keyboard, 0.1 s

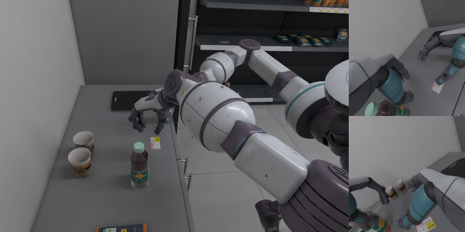R -43 591 753, -35 42 -83, -92 -1 38, 95, tips 21 0 153, 30 116 155, 5 116 155. L -53 571 651, -1 100 0, 93 1 -38, 40, tips 22 -25 153, 30 -85 155, 5 -86 154. Camera 1618, 4 62 79, 100 -7 0

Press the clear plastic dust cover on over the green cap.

L> a1 r19 s10 x15
